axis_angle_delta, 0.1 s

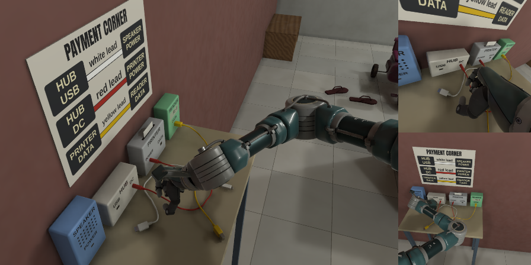R 601 -56 67, 22 26 -94, 76 -65 0, 17, tips 17 24 106, 17 69 108, 6 43 74, -10 40 66, -21 39 59. Base. Camera 286 395 702, 34 -72 -61, -90 -43 0

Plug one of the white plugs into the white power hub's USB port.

position: 0.7 0.9 -0.9; rotation: 0.13 0.08 0.99 0.5; gripper: 1.9; thumb: 0.0 -0.1 0.0; index: 0.0 0.2 0.0; middle: 0.0 0.0 0.0; ring: 0.0 0.0 0.0; little: 0.0 0.0 0.0
base: 0.0 0.0 0.0
